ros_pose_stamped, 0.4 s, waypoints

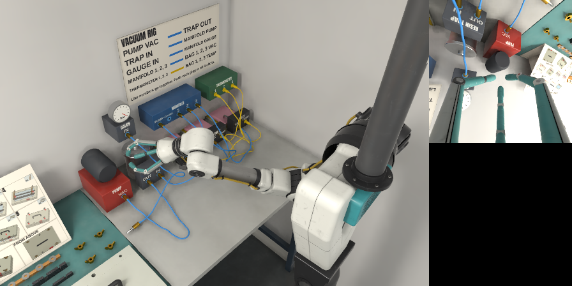R 691 44 244, 81 32 -49, -16 92 35, 26, tips 0 -19 199, 17 10 200, -16 10 199. Base. Camera -149 555 1101, 51 -57 -64, -74 -67 0
pose: {position: {x: 0.6911, y: 0.0444, z: 0.2437}, orientation: {x: 0.015, y: 0.864, z: 0.195, w: 0.464}}
gripper: {position: 0.0256}
thumb: {thumb_x: 0.0000, thumb_y: -0.0194, thumb_z: 0.1994}
index: {index_x: 0.0169, index_y: 0.0099, index_z: 0.1999}
middle: {middle_x: -0.0161, middle_y: 0.0097, middle_z: 0.1991}
base: {forward: 0.0000, left: 0.0000, turn_left: 0.000}

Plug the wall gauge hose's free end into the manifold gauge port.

pose: {position: {x: 0.6184, y: 0.0967, z: 0.1736}, orientation: {x: -0.197, y: 0.879, z: 0.248, w: 0.357}}
gripper: {position: 0.0259}
thumb: {thumb_x: 0.0000, thumb_y: -0.0187, thumb_z: 0.1996}
index: {index_x: 0.0169, index_y: 0.0097, index_z: 0.1999}
middle: {middle_x: -0.0161, middle_y: 0.0099, middle_z: 0.1992}
